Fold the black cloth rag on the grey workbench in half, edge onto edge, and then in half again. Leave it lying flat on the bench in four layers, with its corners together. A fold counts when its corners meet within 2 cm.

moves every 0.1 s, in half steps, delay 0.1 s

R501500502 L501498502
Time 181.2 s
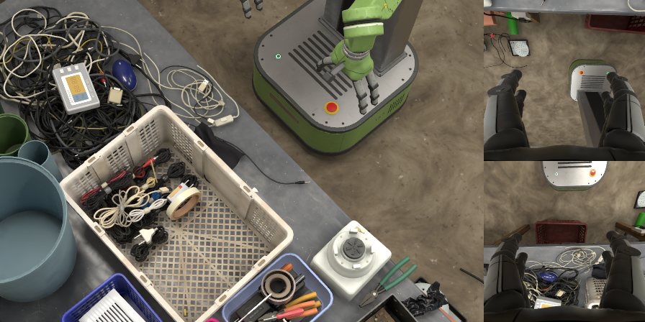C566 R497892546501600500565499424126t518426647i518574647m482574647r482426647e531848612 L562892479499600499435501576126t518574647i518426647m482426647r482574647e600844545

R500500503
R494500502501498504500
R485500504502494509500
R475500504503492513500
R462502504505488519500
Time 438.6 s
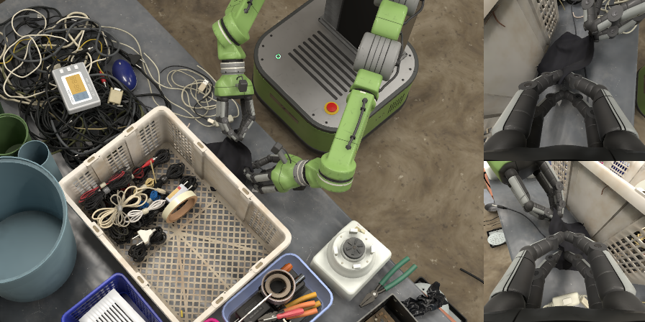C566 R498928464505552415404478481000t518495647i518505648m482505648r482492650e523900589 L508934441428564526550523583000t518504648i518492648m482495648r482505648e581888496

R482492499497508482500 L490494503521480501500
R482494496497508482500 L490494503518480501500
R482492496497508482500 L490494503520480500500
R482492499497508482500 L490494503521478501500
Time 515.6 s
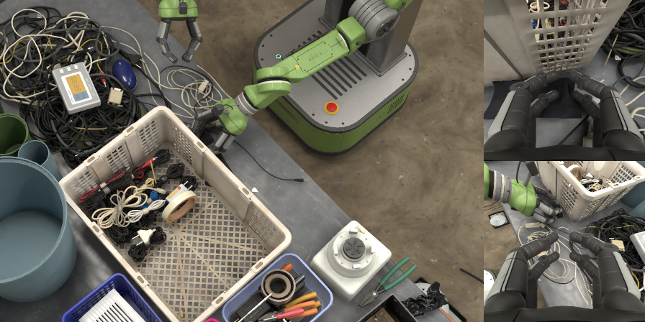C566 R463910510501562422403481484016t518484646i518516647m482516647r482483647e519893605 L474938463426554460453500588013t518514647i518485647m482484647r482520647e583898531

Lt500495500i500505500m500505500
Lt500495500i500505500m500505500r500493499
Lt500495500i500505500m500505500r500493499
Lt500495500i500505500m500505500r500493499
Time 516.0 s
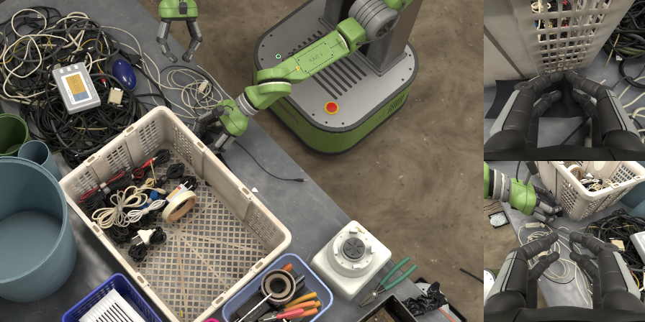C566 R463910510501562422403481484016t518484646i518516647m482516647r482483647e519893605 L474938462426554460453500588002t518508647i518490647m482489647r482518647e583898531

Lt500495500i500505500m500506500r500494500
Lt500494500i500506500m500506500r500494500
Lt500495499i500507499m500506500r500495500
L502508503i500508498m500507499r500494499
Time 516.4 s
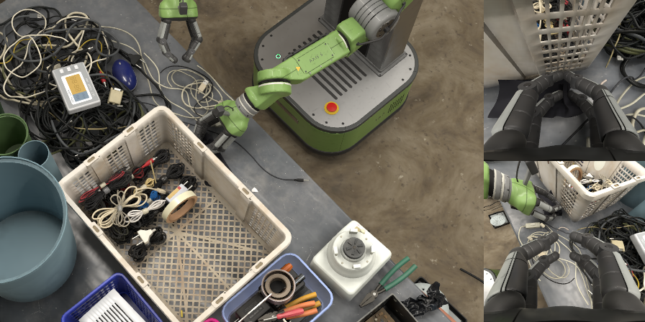C566 R463910509501563422403481484016t518484646i518516647m482516647r482483647e519893605 L474938462426554460453501588000t518505648i518492648m482493647r482511647e583898531

Lr500493499
Lm500503499r500492499
Lt500494497i500508496m500507497r500494497
Lt500490496i500513494m500512495r500489495
Lt500487494i500518492m500517492r500485493
Li500518492m500517492r500485493
hold
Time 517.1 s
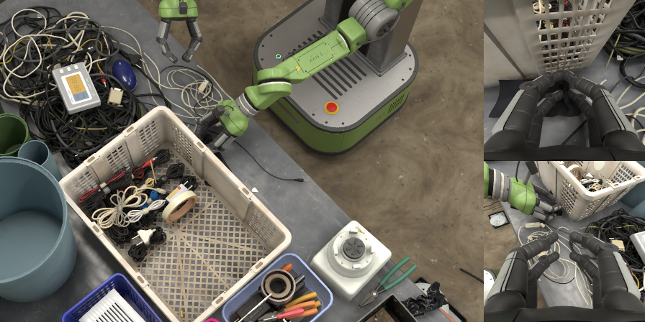C566 R463910510501562422403481484016t518484646i518516647m482516647r482483647e519893605 L474938462426554460453501588000t518504648i518493649m482494648r482510648e583897531

hold
L503500500503500500500t500487493i500520490m500519491r500482492
L503498500506500501500t500483491i500525487m500524487r500478489
L506490498510498503500i500526486r500477488
L509480493511498504500t500483491m500524487
L512472486517498509500
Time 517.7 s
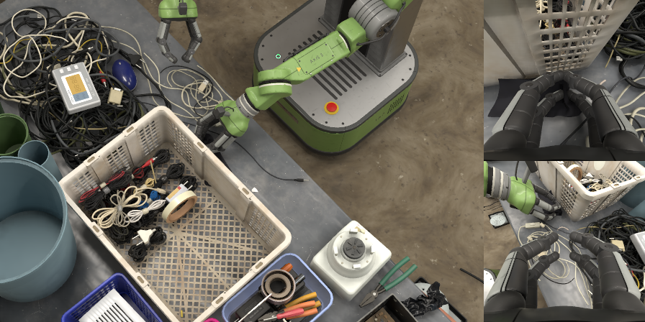C566 R463910509501563422403481484016t518484646i518516647m482516647r482483647e519893605 L475938462426555462452497588000t518503648i518493649m482494648r482510648e584897531

L515472481523498513500
L517476477528498516500
L518480474531498517500
L518484474532496518500
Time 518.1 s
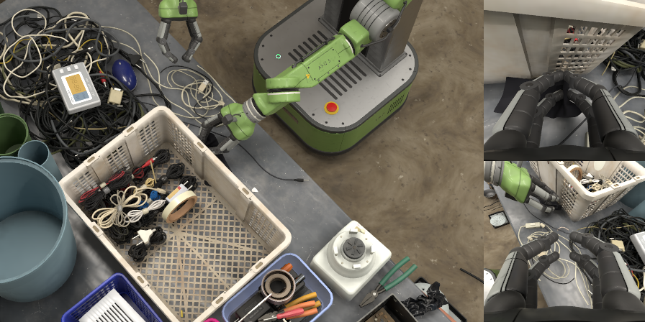C566 R463910510501562422403481484016t518484646i518516647m482516647r482483647e519893605 L478933458422554469452480585000t518503648i518493649m482494648r482510648e584896529

L516490475529494518500m500524487
L517494477529494518500
L516494478528496516500
L515496483523496513500
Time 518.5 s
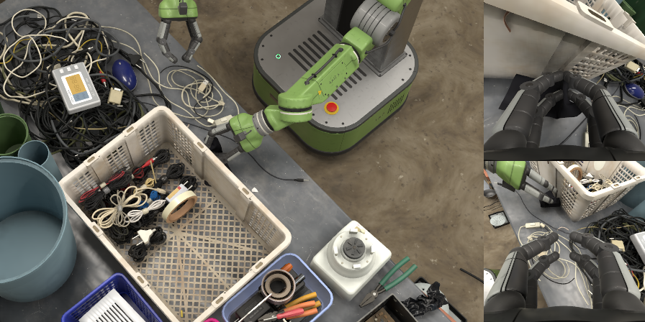C566 R463910509501563422403481484016t518484646i518516647m482516647r482483647e519893605 L481930453416550477453456577000t518503648i518493649m482494648r482510648e584895525

L509496488516498511500
L505498496
hold
hold
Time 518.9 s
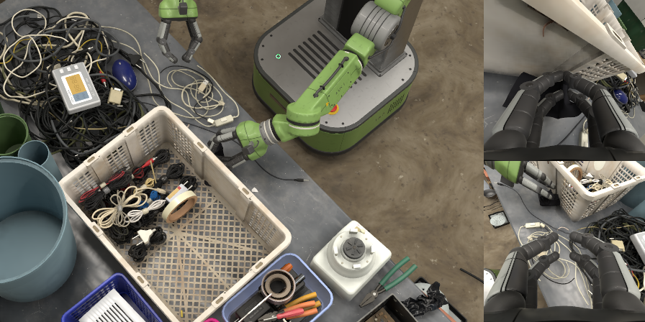C566 R463910509501563422403481484016t518484646i518516647m482516647r482483647e519893605 L482930450413546482456444570000t518503648i518493649m482494648r482510648e584895522

hold
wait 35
L503498500501498502500
L505500496504498502500
L508500494508496507500
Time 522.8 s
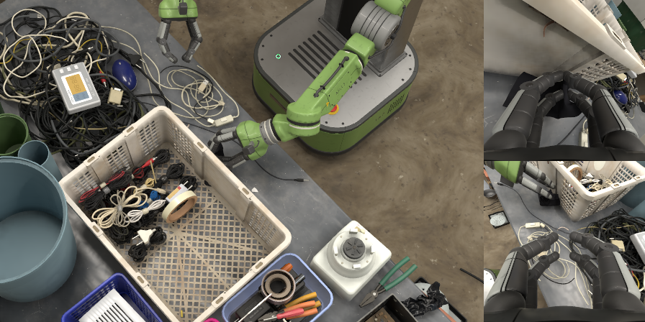C566 R463910509501563422403481484016t518484646i518516647m482516647r482483647e519893605 L483930450413546482455443569000t518503648i518493649m482494648r482510648e584895523

L511502489514492512500
L513502485521490514500
L517504482523490517500
L517506482522490518500
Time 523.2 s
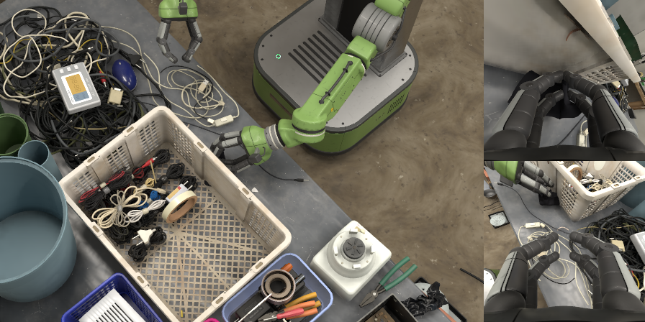C566 R463910509501563422403481484016t518484646i518516647m482516647r482483647e519893605 L485930447411541482457433560000t518503648i518493649m482494648r482510648e584896522

L518510484519490515500
L515508483518492514500
L511506489513494510500
L508504494508496507500
